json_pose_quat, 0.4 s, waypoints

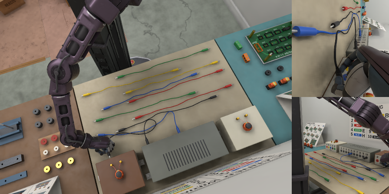R 73 -607 31, 40 -51 -76, 80 61 1, 2, tips 14 27 90, 15 48 92, 6 37 56, -8 35 50, -18 34 45. Base. Camera 299 -653 965, -12 34 -93, 98 21 -5
{"arm": {"position": [0.073, -0.607, 0.031], "rotation": [0.309, 0.419, 0.841, -0.148], "gripper": 0.002, "thumb": [0.014, 0.027, 0.090], "index": [0.015, 0.048, 0.092], "middle": [0.006, 0.037, 0.056], "ring": [-0.008, 0.035, 0.050], "little": [-0.018, 0.034, 0.045]}, "base": [0.000, 0.000, 0.000]}

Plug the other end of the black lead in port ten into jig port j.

{"arm": {"position": [0.075, -0.612, 0.031], "gripper": 0.000, "thumb": [0.015, 0.031, 0.088], "index": [0.016, 0.046, 0.091]}}
